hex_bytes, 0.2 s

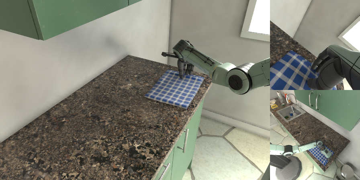R 264 657 1104, 4 100 7, 49 -8 87, 30, tips 20 31 149, 27 80 150, 6 80 150, -16 81 145. Camera 681, -2 57 82, 100 3 0

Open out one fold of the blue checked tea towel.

8027DF7FC800800800CD57FF8247FF8007E38008007E18018007DA800
